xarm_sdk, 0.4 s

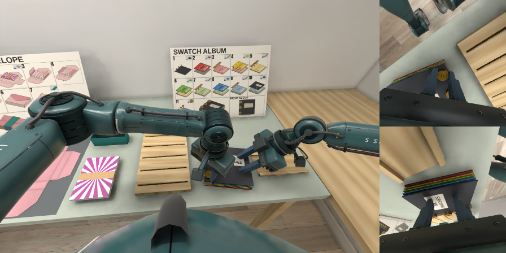R 375 -202 44, 11 57 -81, -98 18 -1, 40. L 346 -85 43, 1 0 -100, 73 68 0, 22. Base. Head -5 45. Camera 109 -6 492, 70 -6 -71, -8 -100 0
right.set_servo_cartesian([375.2, -201.6, 44.4, -179.5, 35.7, -100.3])
right.set_gripper_position(312)
left.set_servo_cartesian([346.4, -85.5, 43.2, 179.8, 0.2, 132.7])
left.set_gripper_position(172)
base.move(0.0, 0.0, 0.0)
head.move(-4.9, 45.0)

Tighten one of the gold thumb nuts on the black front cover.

right.set_servo_cartesian([374.8, -202.5, 39.2, -179.4, 35.3, -100.1])
right.set_gripper_position(311)
left.set_servo_cartesian([346.5, -86.4, 42.1, 179.7, -0.5, 77.0])
left.set_gripper_position(2)
head.move(-4.8, 45.0)
